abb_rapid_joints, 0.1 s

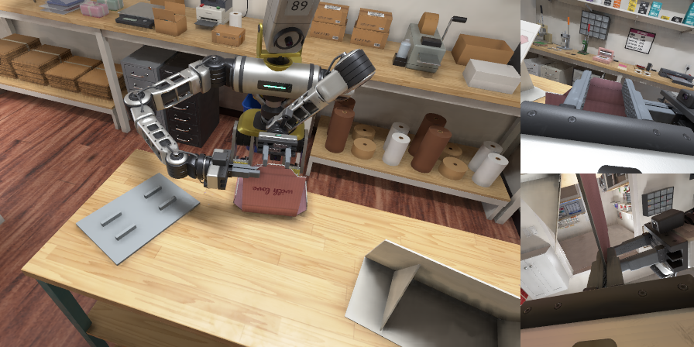R joints 81 43 -87 87 -4 48 86, 489 -15 181, -4 100 0, -100 -4 1, 2. L joints 127 0 -133 127 -157 107 -37, 475 36 215, 99 4 16, 4 -100 1, 47. Torso joints 348. Base. Camera 1106 27 750, -73 -4 -68, -11 99 7
T_ROB_R: MoveAbsJ [80.6,42.9,-87.0,87.3,-3.7,48.2,85.7], vmax, fine, tool0;
T_ROB_R: g_MoveTo 2.3;
T_ROB_L: MoveAbsJ [126.8,-0.2,-132.6,126.7,-157.2,107.4,-37.0], vmax, fine, tool0;
T_ROB_L: g_MoveTo 46.8;
Set_torso [347.7];
Set_base [0.0,0.0,0.0];

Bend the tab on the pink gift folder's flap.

T_ROB_R: MoveAbsJ [80.4,42.9,-87.0,87.3,-3.7,48.1,85.4], vmax, fine, tool0;
T_ROB_R: g_MoveTo 0.0;
T_ROB_L: MoveAbsJ [126.8,-0.1,-132.6,126.7,-157.3,107.4,-37.1], vmax, fine, tool0;
T_ROB_L: g_MoveTo 63.9;
Set_base [0.0,-0.1,0.0];
